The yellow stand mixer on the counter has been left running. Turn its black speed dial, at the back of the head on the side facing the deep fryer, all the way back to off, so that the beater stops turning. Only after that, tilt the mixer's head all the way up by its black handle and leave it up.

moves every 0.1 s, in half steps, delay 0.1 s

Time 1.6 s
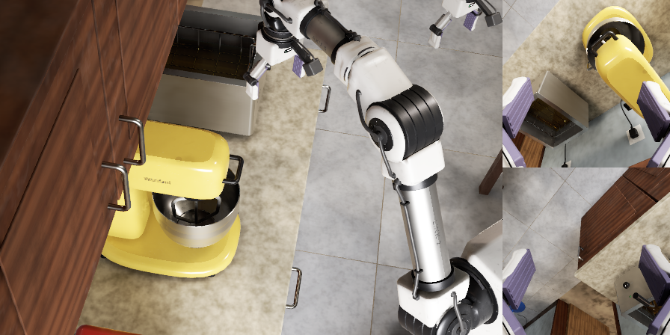C551 R627815603500600500418500443096e671739541 L525785532500600500418500443096e571737467

R502498498 L502498498
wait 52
L502500498500500500491
L496508502500498504500
L486516511502494506471
L475526521502488510500
L465536532505484516466
L456548540505480522500
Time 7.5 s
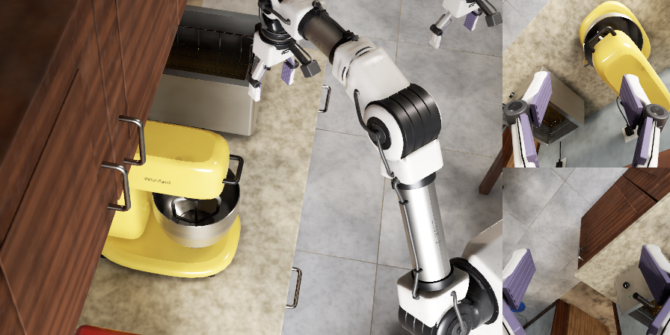C551 R627815603500600500418500443096e671739541 L522788534497600501421498439067e570739469

L448554546505476526460
L444558548505474528472
L442556549507474530473
L442556549509474532500
L442556549511474532500
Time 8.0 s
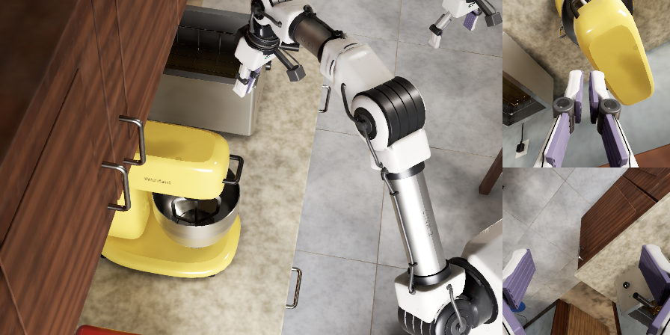C551 R627815603500600500418500443096e671739540 L509802546476597501436485424000e567745479

L440556551511476532500
L440556551511476532500
L440560551513476531500
L440562549515478531500
L436564545515478531500
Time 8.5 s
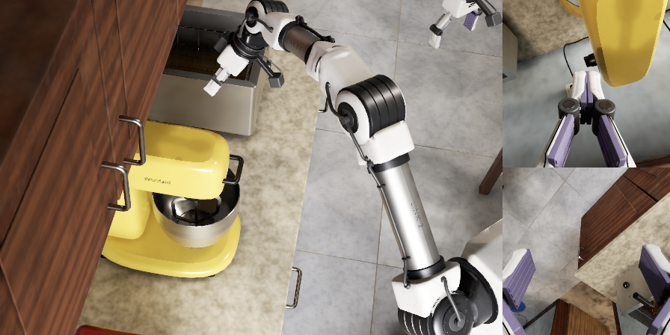C551 R627815603500600500418500443096e671739540 L494817560452588501460479411000e562758492

L436568541515478531500
L435568533515480529500
L437566527515480527500
L443558514513482523500
L450550506511484522500
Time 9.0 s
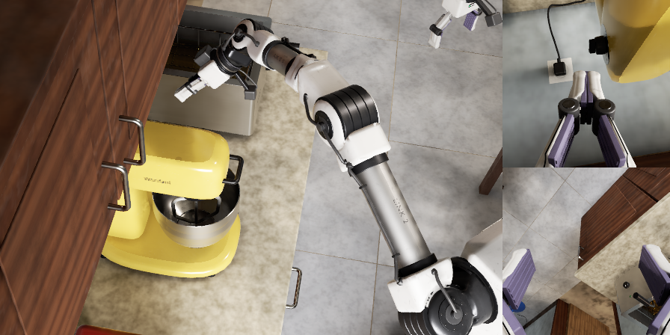C551 R627815603500600500418500443096e671739540 L477834570432574500482483403000e555776503

L460540500509488518500
L470532495507490514500
L480520493504494510500
L488512493504496508500
L494504494
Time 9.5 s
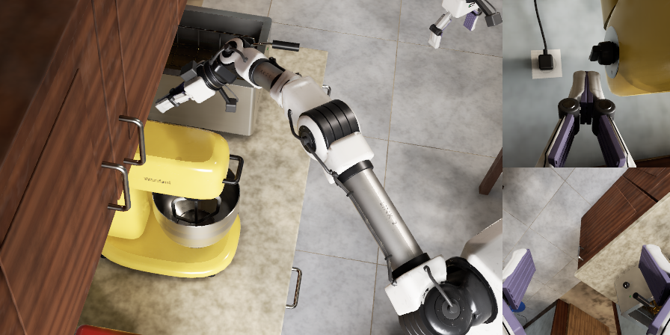C551 R627815603500600500418500443096e671739540 L467844571424565497494488401000e550789507

hold
hold
hold
hold
hold
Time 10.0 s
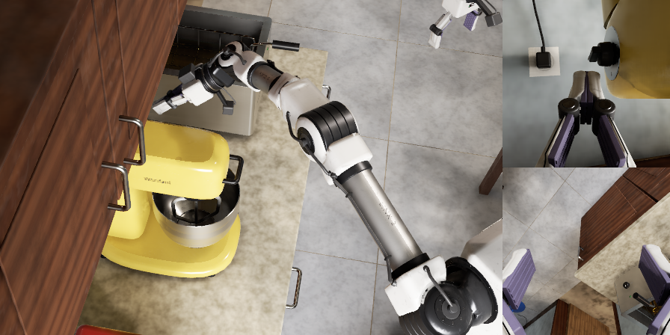C551 R627815603500600500418500443096e671739540 L466845571423563497495489401000e550790507

L506496494
hold
hold
hold
L502498496
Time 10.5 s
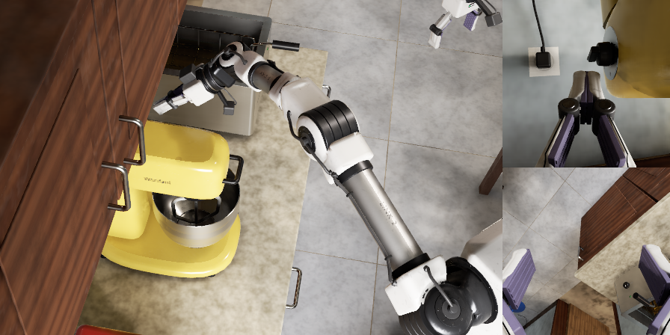C551 R627815603500600500418500443096e671739540 L467844570423563497495489401000e550789507

hold
hold
hold
hold
hold
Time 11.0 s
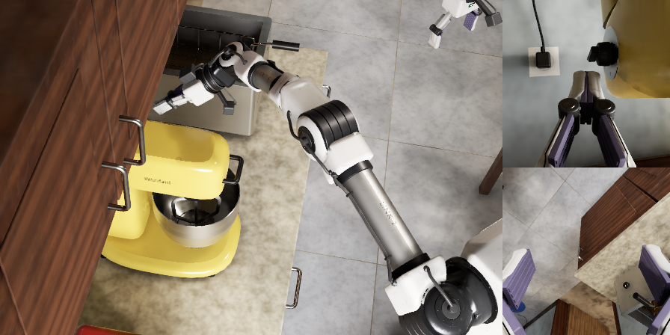C551 R627815603500600500418500443096e671739540 L467844570423563497495489401000e550789507

hold
hold
hold
hold
hold
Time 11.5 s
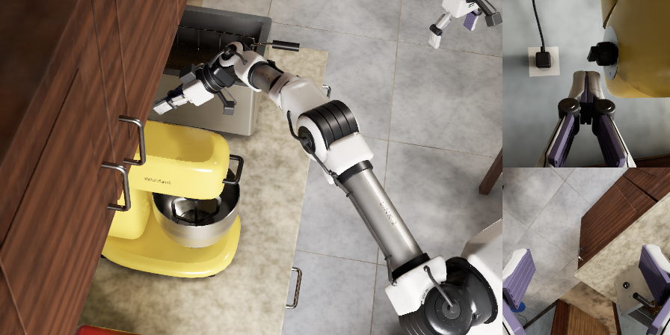C551 R627815603500600500418500443096e671739540 L467844570423563497495489401000e550789507

hold
hold
hold
hold
hold
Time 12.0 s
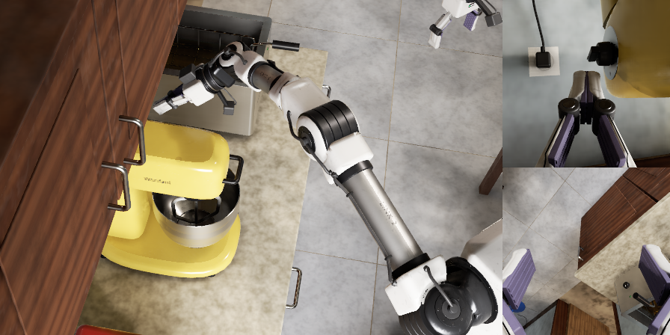C551 R627815603500600500418500443096e671739540 L467844570423563497495489401000e550789507

hold
hold
hold
hold
hold
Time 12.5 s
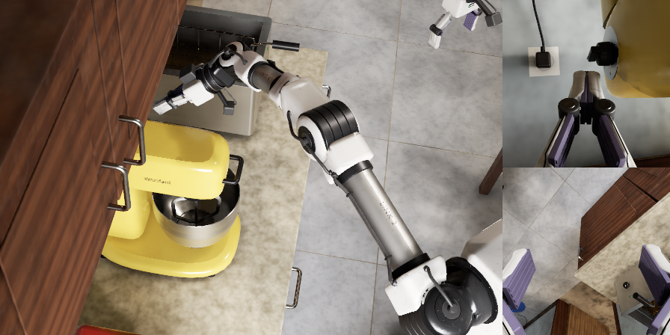C551 R627815603500600500418500443096e671739540 L467844570423563497495489401000e550789507

hold
hold
hold
hold
hold
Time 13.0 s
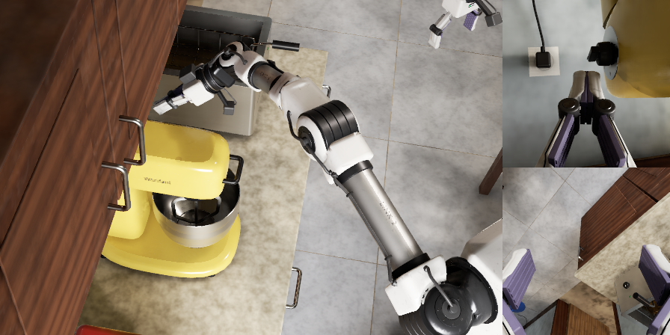C551 R627815603500600500418500443096e671739540 L467844570423563497495489401000e550789507

hold
hold
hold
hold
hold
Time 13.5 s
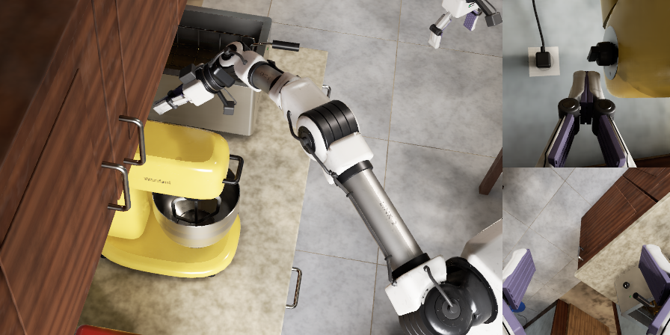C551 R627815603500600500418500443096e671739540 L467844570423563497495489401000e550789507

hold
hold
hold
hold
hold
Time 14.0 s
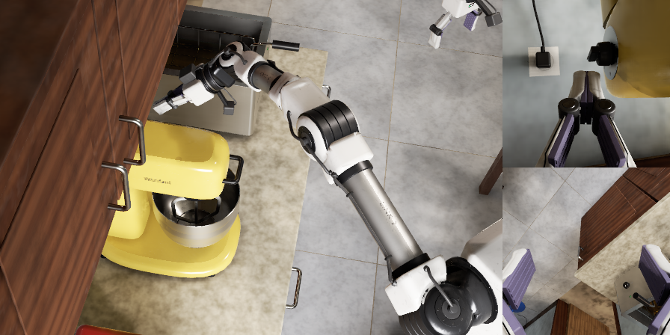C551 R627815603500600500418500443096e671739540 L467844570423563497495489401000e550789507

hold
hold
hold
hold
hold
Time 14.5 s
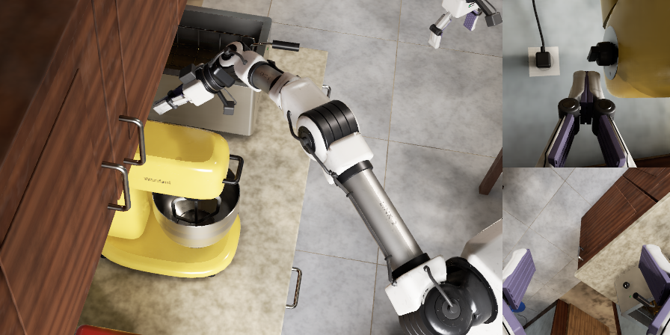C551 R627815603500600500418500443096e671739540 L467844570423563497495489401000e550789507

hold
hold
hold
hold
hold
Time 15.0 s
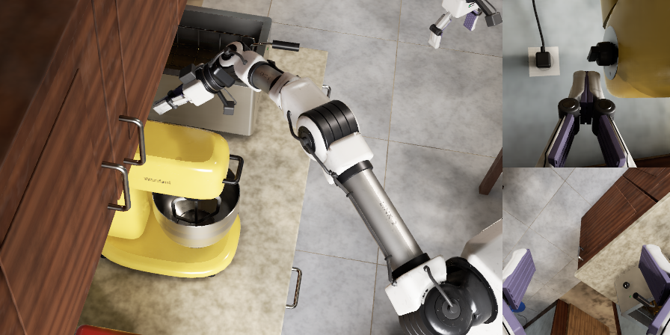C551 R627815603500600500418500443096e671739540 L467844570423563497495489401000e550789507

hold
hold
hold
hold
hold
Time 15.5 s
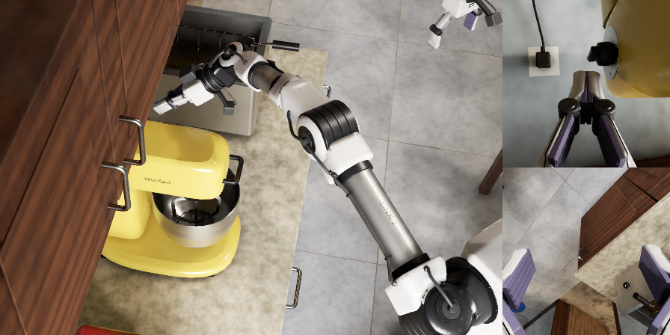C551 R627815603500600500418500443096e671739540 L467844570423563497495489401000e550789507

hold
hold
hold
hold
hold
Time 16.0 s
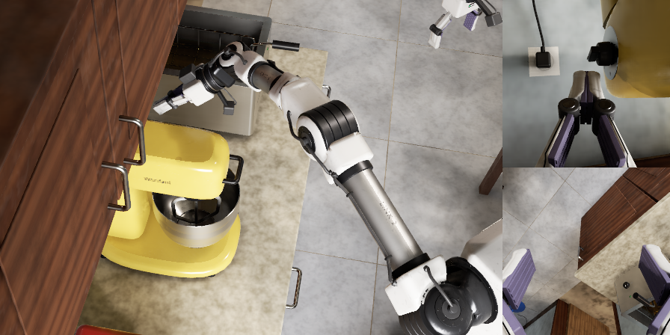C551 R627815603500600500418500443096e671739540 L467844570423563497495489401000e550789507

hold
hold
hold
hold
hold
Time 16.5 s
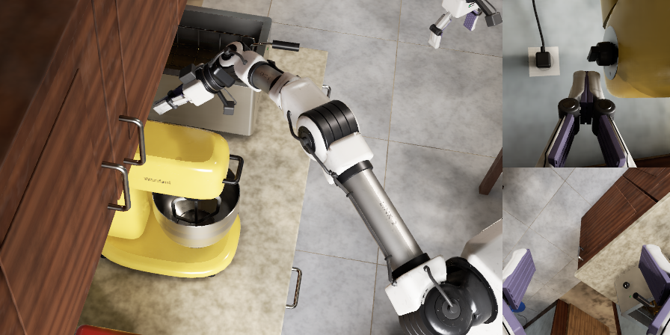C551 R627815603500600500418500443096e671739540 L467844570423563497495489401000e550789507

hold
hold
hold
hold
hold
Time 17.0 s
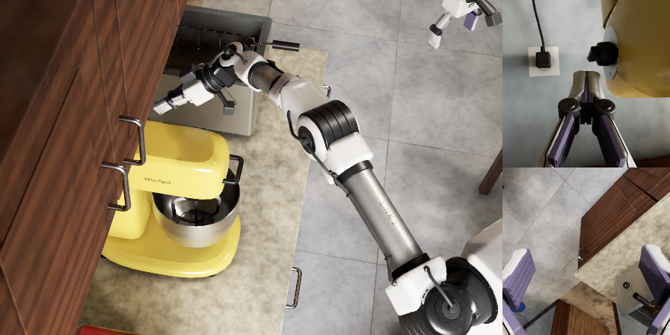C551 R627815603500600500418500443096e671739540 L467844570423563497495489401000e550789507

hold
hold
hold
hold
hold
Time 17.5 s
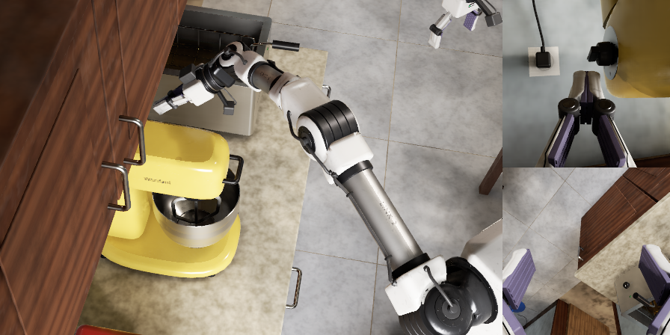C551 R627815603500600500418500443096e671739540 L467844570423563497495489401000e550789507

hold
hold
hold
hold
hold
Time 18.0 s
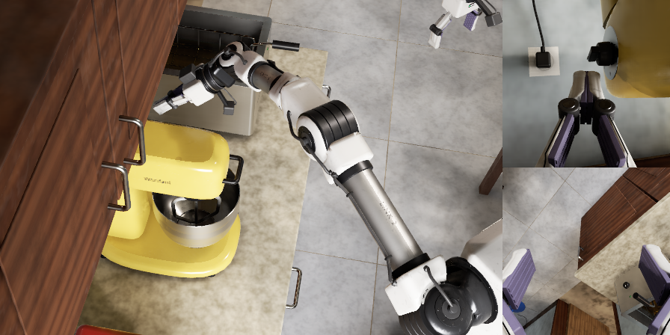C551 R627815603500600500418500443096e671739540 L467844570423563497495489401000e550789507

hold
hold
hold
hold
hold
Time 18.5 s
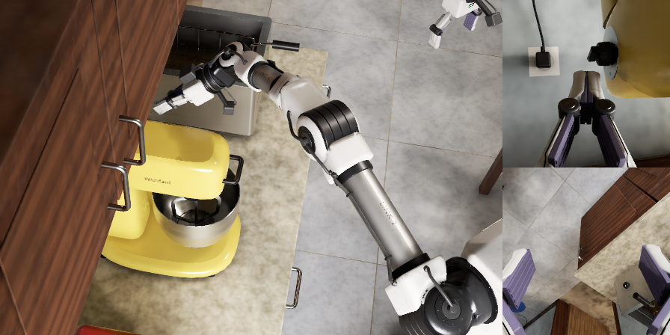C551 R627815603500600500418500443096e671739540 L467844570423563497495489401000e550789507

hold
hold
hold
hold
hold
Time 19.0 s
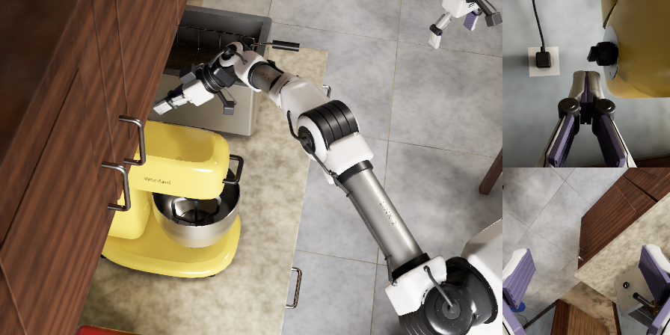C551 R627815603500600500418500443096e671739540 L467844570423563497495489401000e550789507

hold
hold
hold
hold
hold
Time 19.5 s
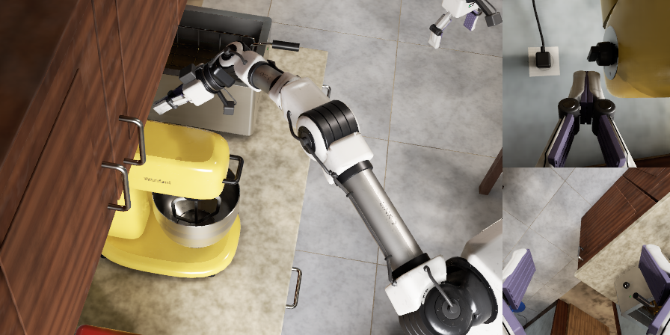C551 R627815603500600500418500443096e671739540 L467844570423563497495489401000e550789507

hold
hold
hold
hold
hold
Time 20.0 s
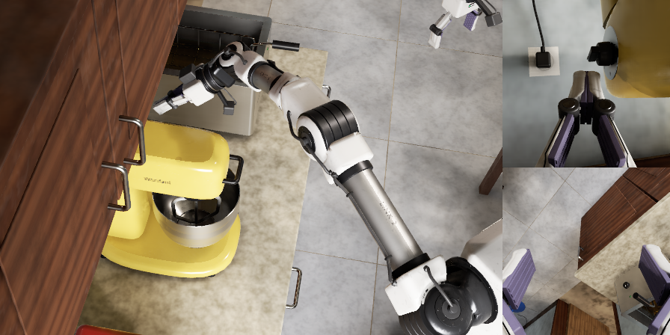C551 R627815603500600500418500443096e671739540 L467844570423563497495489401000e550789507

hold
hold
hold
hold
hold
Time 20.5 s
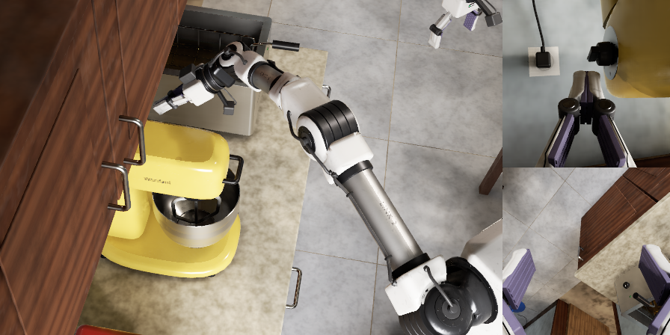C551 R627815603500600500418500443096e671739540 L467844570423563497495489401000e550789507

hold
hold
hold
hold
hold
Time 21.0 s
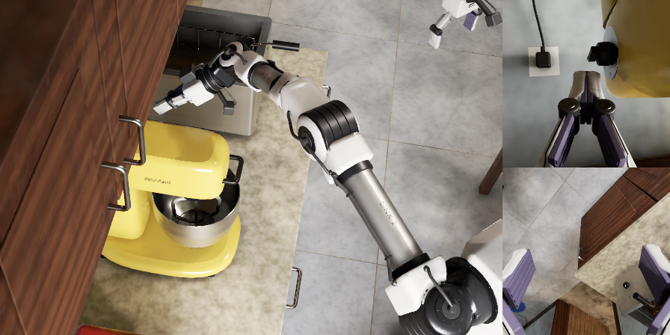C551 R627815603500600500418500443096e671739540 L467844570423563497495489401000e550789507

hold
hold
hold
hold
hold
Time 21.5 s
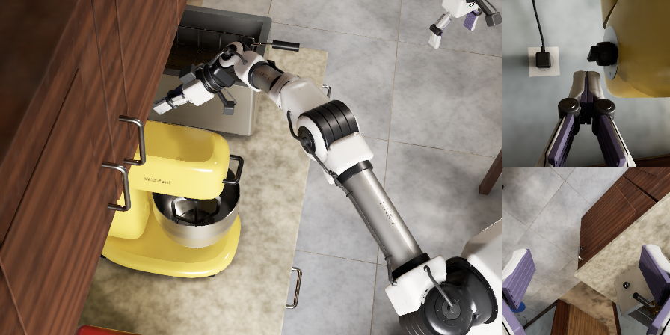C551 R627815603500600500418500443096e671739540 L467844570423563497495489401000e550789507

hold
hold
hold
hold
hold
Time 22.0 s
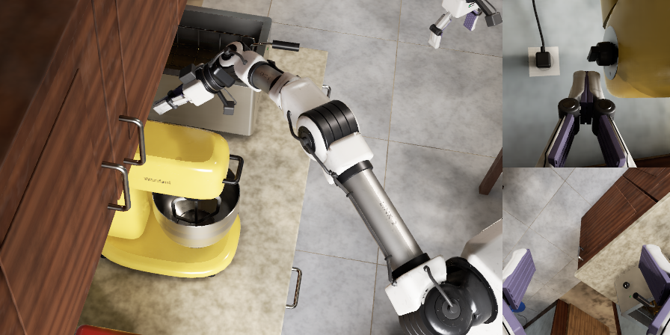C551 R627815603500600500418500443096e671739540 L467844570423563497495489401000e550789507

hold
hold
hold
hold
hold
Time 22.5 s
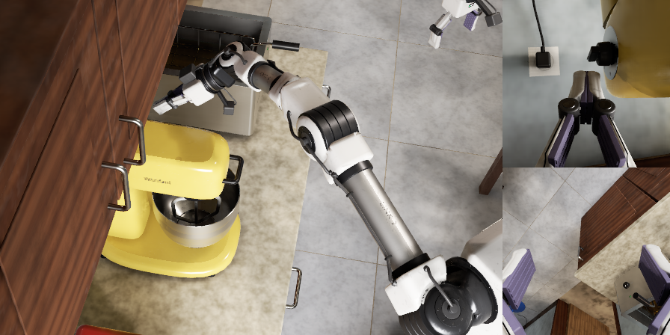C551 R627815603500600500418500443096e671739540 L467844570423563497495489401000e550789507

hold
hold
hold
hold
hold
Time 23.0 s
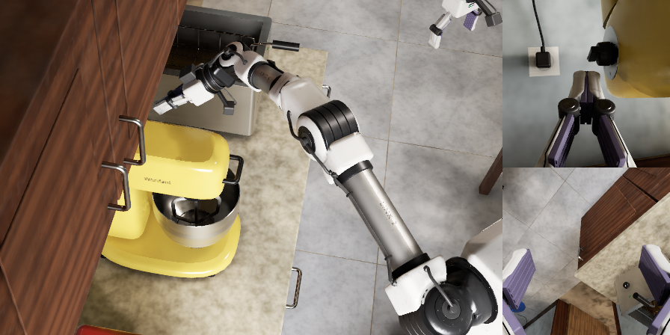C551 R627815603500600500418500443096e671739540 L467844570423563497495489401000e550789507

hold
hold
hold
hold
hold
